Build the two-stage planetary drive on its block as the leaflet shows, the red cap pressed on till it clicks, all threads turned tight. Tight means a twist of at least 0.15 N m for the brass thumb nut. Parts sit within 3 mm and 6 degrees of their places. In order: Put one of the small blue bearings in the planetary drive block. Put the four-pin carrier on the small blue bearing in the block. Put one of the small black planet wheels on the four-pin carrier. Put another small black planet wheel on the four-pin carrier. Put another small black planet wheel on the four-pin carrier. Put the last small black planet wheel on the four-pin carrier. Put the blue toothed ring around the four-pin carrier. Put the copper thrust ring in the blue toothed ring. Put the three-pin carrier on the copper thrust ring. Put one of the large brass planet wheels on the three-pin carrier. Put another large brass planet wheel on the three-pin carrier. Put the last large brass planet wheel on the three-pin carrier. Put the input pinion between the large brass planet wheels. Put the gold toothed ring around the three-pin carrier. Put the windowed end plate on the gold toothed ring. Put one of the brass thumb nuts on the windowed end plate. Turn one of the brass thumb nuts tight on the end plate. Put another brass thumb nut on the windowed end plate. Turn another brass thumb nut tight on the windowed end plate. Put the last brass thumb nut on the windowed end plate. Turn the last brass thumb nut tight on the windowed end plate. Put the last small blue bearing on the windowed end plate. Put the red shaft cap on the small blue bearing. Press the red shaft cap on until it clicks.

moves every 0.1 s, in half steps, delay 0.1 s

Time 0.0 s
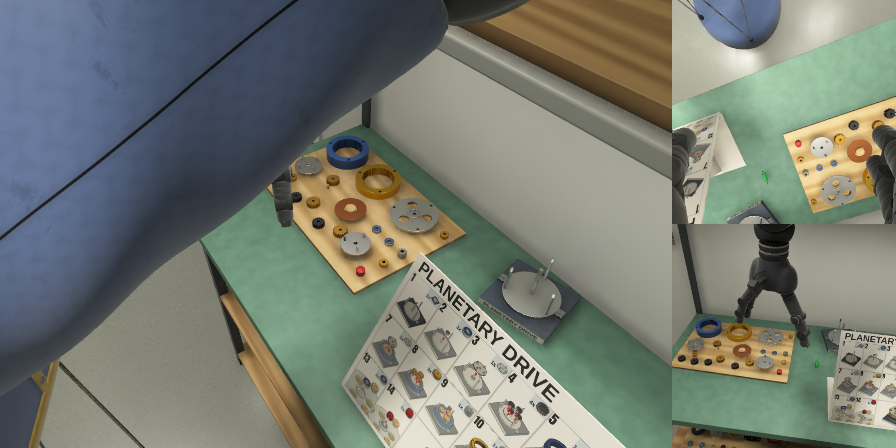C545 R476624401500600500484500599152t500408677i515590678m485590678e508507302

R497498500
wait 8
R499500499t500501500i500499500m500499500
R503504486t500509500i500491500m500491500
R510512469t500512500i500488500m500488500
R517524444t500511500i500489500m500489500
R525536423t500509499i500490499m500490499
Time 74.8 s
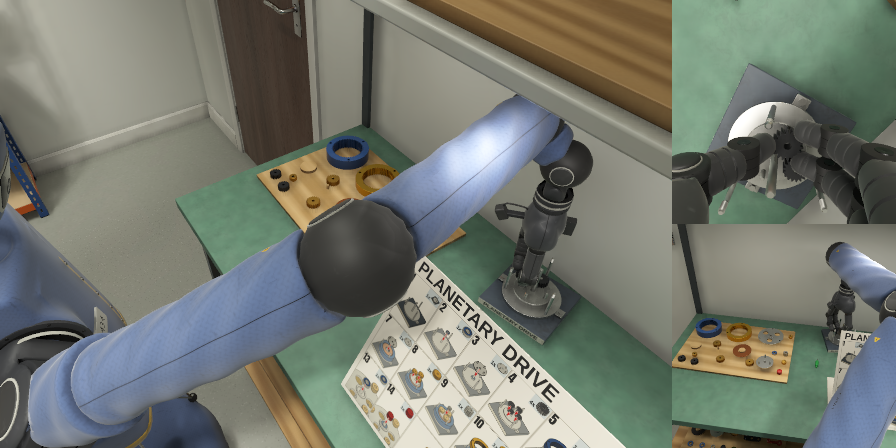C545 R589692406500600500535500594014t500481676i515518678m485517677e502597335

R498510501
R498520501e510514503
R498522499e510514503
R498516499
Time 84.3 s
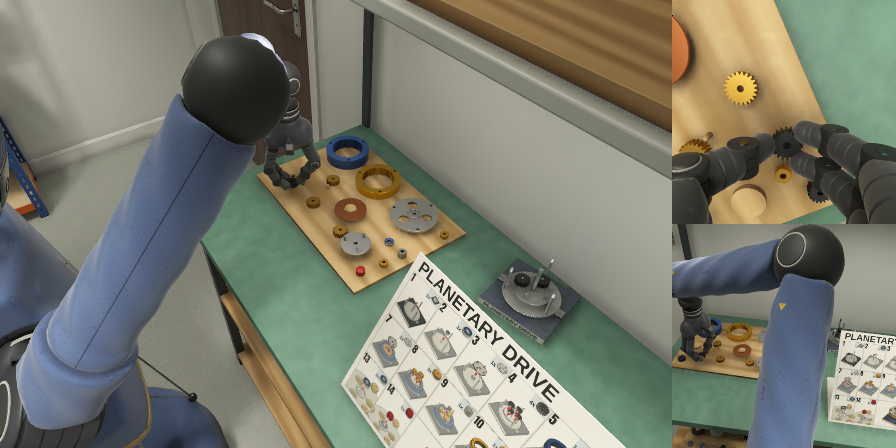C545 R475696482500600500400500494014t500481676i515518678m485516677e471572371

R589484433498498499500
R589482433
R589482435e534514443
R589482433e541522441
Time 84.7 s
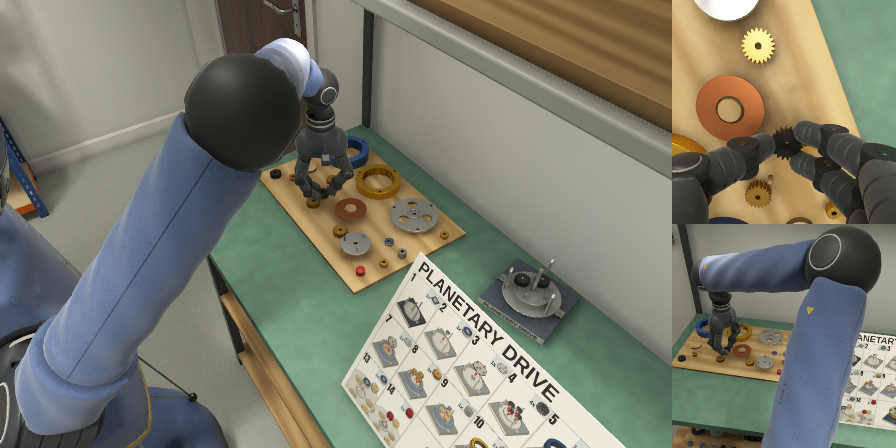C545 R494693468499600500400499493014t500481676i515518678m485516677e477573358

R590486431499498498500e547530443
R589484433e550536444
R589484433e547536449
R589484433
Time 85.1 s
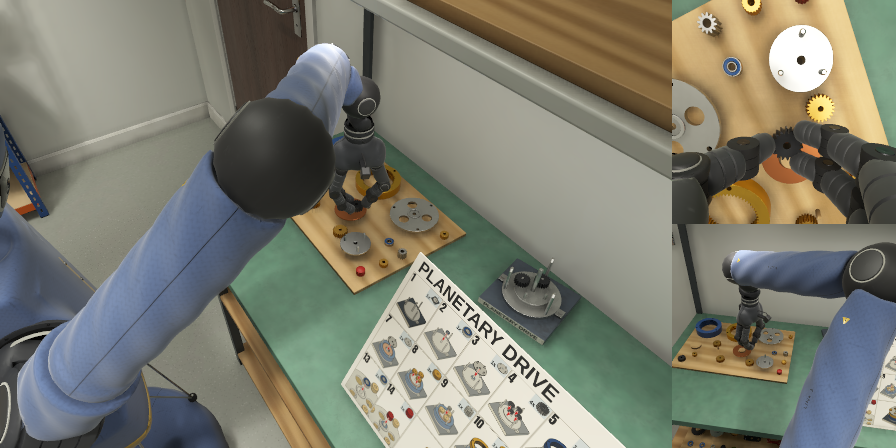C545 R514690453499600501400499492014t500481676i515518678m485516677e486580345

R587484434498498499500
R587482434
R589482433499498498500e502500473
R589482433e513512472
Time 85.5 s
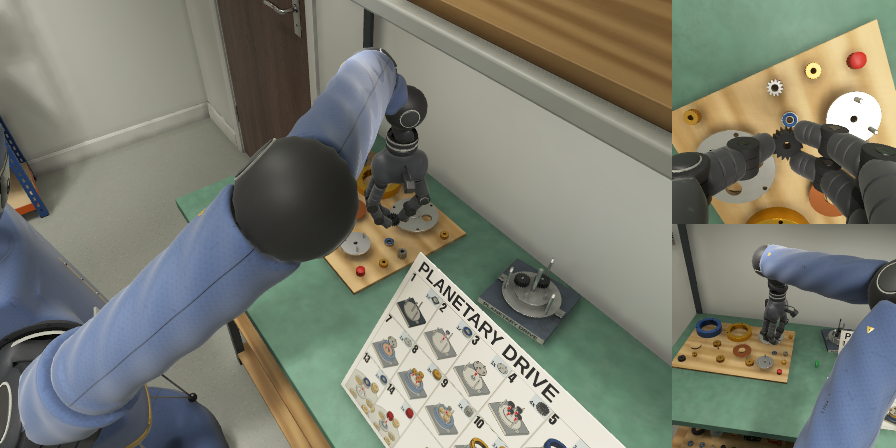C545 R533687439499600501400499491014t500481676i515518678m485516677e488581336

R589482435e525524474
R589484433
R589482433499498498500
R587482433
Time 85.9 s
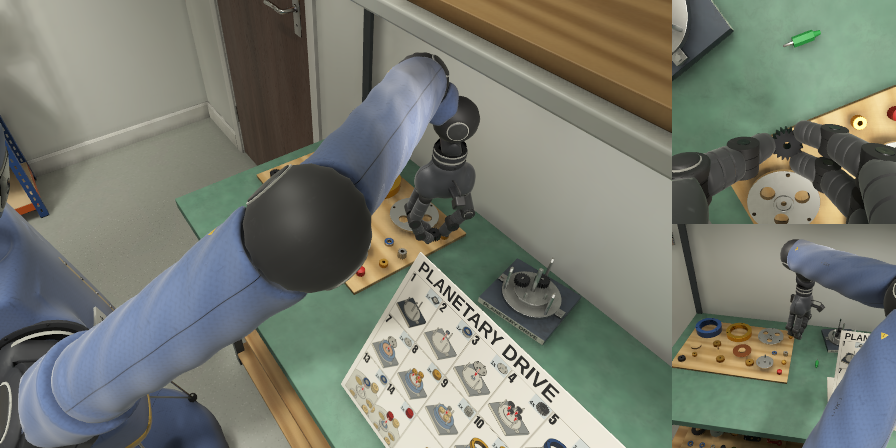C545 R553684425499600501400499490014t500481676i515518678m485516677e491584330

R589482435
R589482435499498498500e507508512
R589482435e506506521
R587480434e517516520
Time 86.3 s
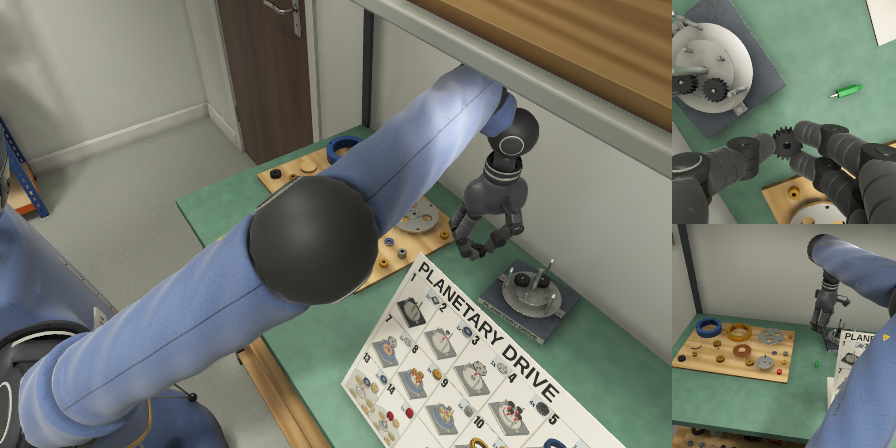C545 R572681410499600501401499489014t500481676i515518678m485516677e492585331

R582482437e528530517
R566488449499498498500e531534516
R543490467e524528516
R519492487e517518513
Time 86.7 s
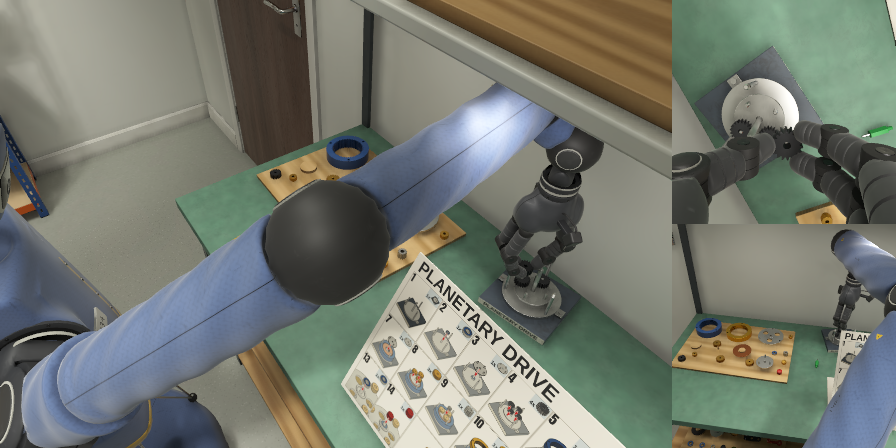C545 R588679398499600501401499488014t500481676i515518678m485516677e497590333

Re509510511
R496496501498500499500
hold
hold
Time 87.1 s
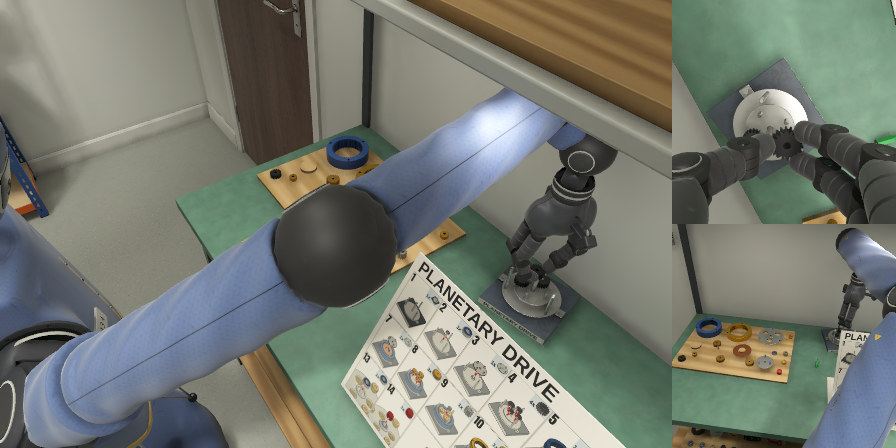C545 R589678397500600500401500488014t500481676i515518678m485516677e497590333

R497512503
R496528505501498498500
R496542505
R497548503500498500500
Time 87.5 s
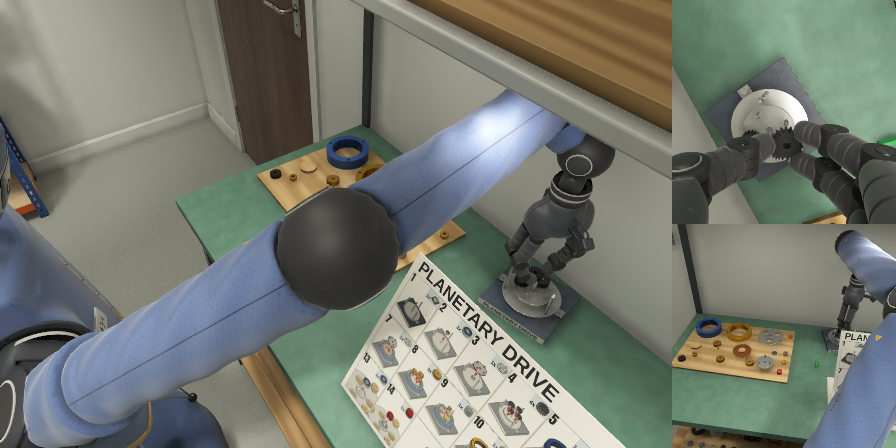C545 R589682398500600500401500487014t500481676i515518678m485516677e499593331

R498544501
R495536503
R496520501
hold
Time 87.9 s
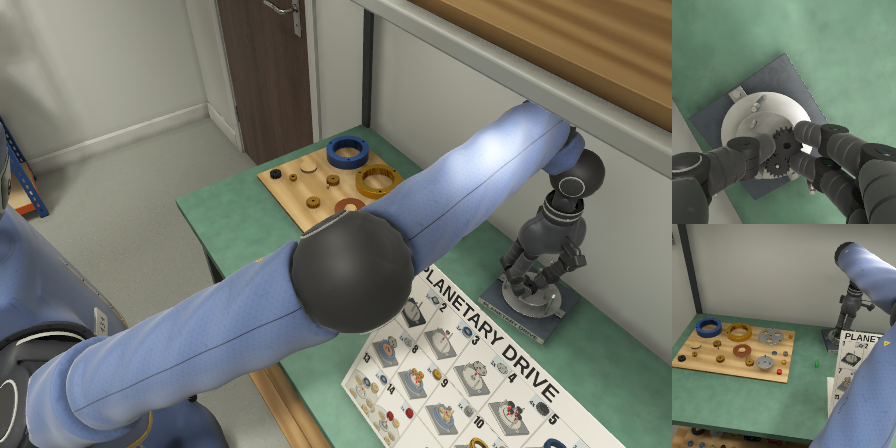C545 R589691398500600500401500486014t500481676i515518678m485516677e501596328

hold
hold
R497508503
R497518503
R499520502
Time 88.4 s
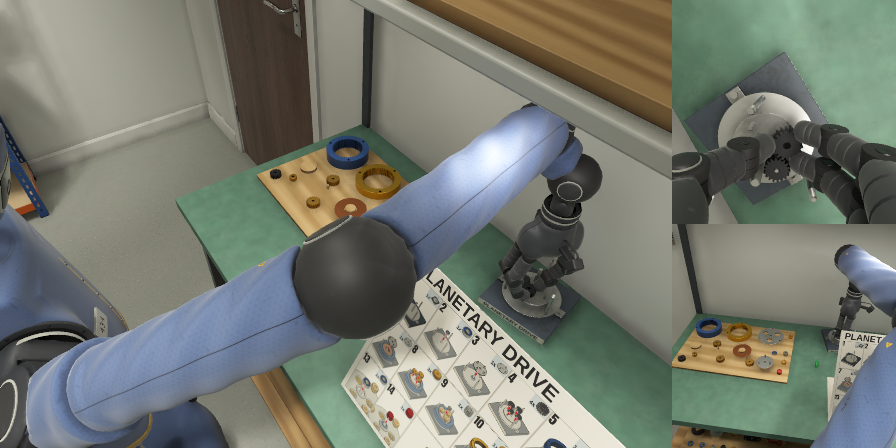C545 R589693398500600500401500486014t500481676i515518678m485516677e502598328

R500514500
R500506500
hold
Rt500512496i500488496m500491497
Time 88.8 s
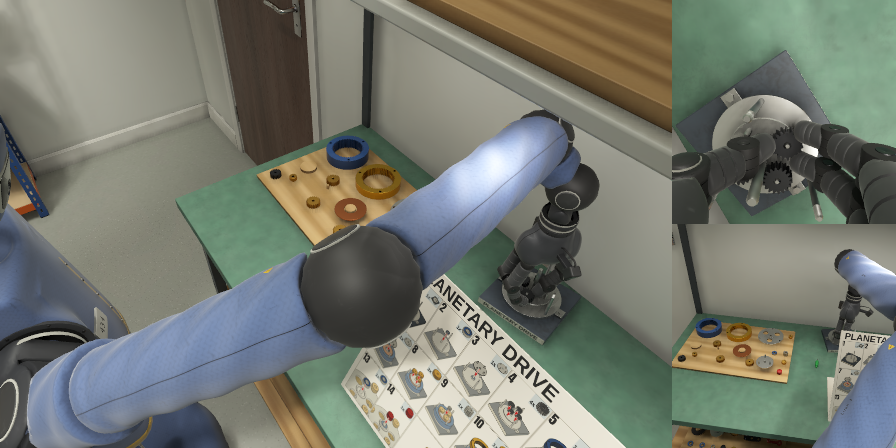C545 R590696398500600500401500486014t500481676i515518678m485516677e503599327

hold
Rt500509497i500491497m500493498
Rt500503499i500497499m500498499
R498494501t500499500i500501500m500501500
R498480501t500499500i500501500
R498460501
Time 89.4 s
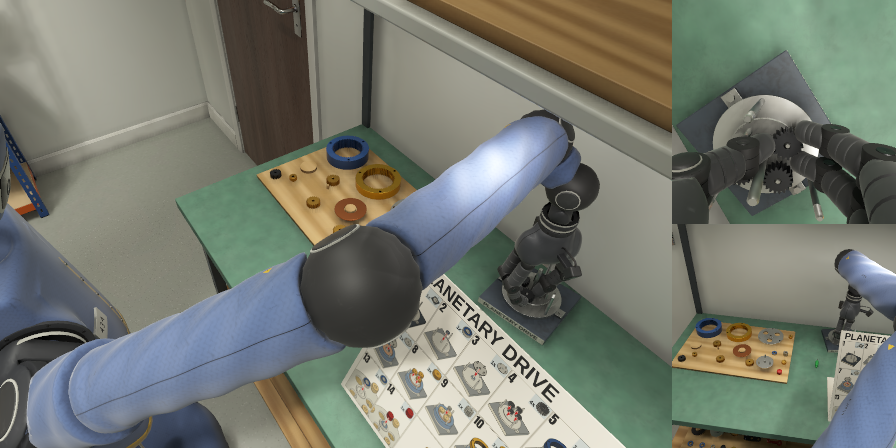C545 R590696398500600500401500486017t500479676i515520678m485518678e503598327

R496436501
R496426501e482472532
R496434501
R498448501
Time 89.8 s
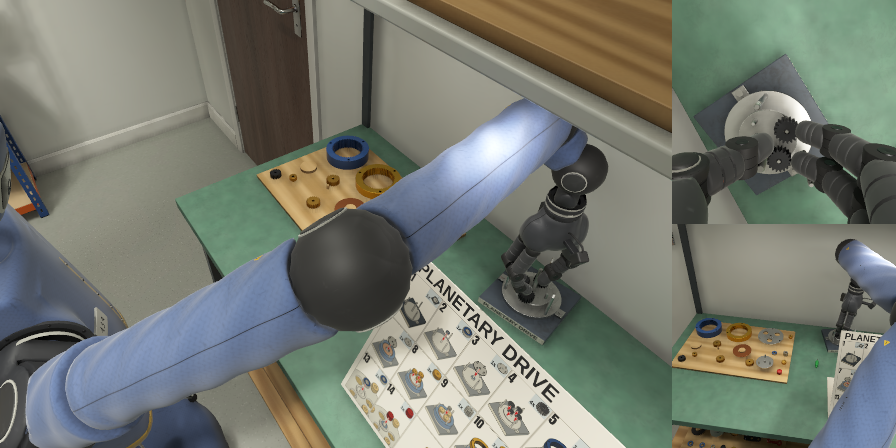C545 R590684398500600500401500486017t500479676i515520678m485518678e499592331

R500470500m500501500
Rt500499500m500502500
Ri500501500
hold
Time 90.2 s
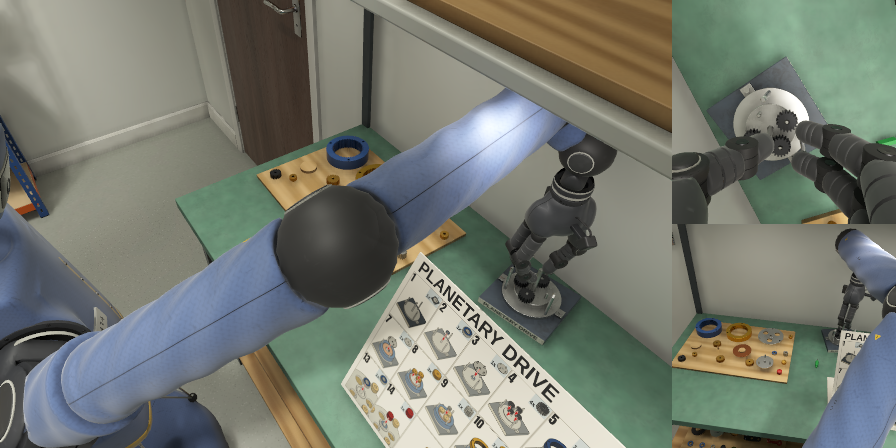C545 R590679398500600500401500486017t500479676i515520678m485519678e498591333

R496494501t500495500i500505500m500505500
R493484502t500492500i500507500m500508500
R489476507500502500500
R470480522500508500500
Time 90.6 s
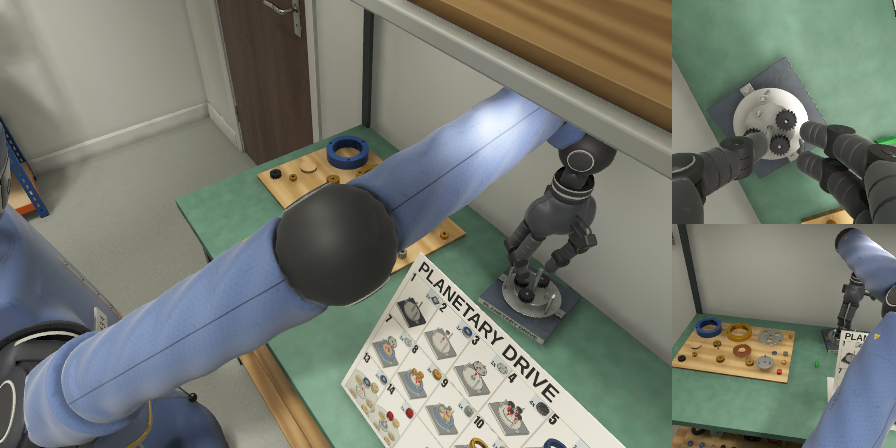C545 R589677398500600500401500487031t500472676i515526678m485526678e497590334

R449494539500512500500
R429504554500516500500
R419506561500518500500e499496491
R415506566500520500500e486482504
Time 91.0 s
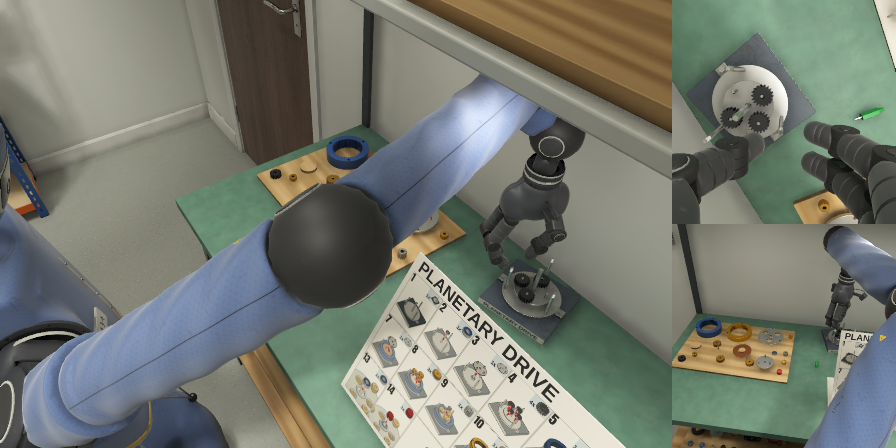C545 R576677408500600500400500498034t500471676i515527678m485527678e495588331

R413508567500520500500e485484508
R413508567502520501500e496496507
R415508566501520502500
R418508565501520502500
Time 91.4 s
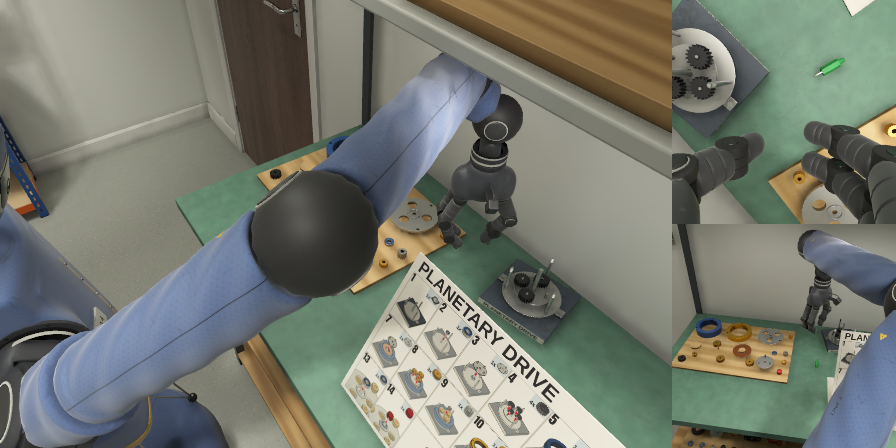C545 R559679422501600499401501512034t500471676i515527678m485527678e493585332

R415510566502520501500
R415508566502518501500e503502518
R413508566501518502500e486484531
R413508566501520502500e485484535
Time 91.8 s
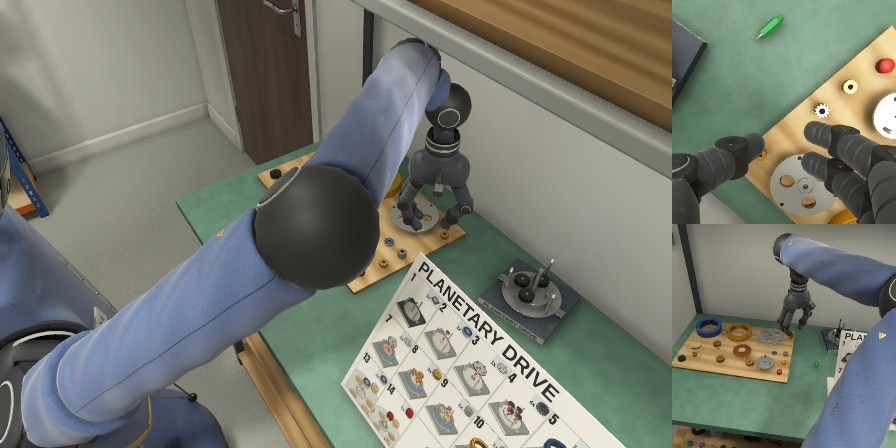C545 R541682436501600500403501526034t500471676i515527678m485527678e491584337

R413508566502520501500e496498532
R418508565502520501500e505508533
R418510565501520502500e507510538
R415510566501520502500e506510542
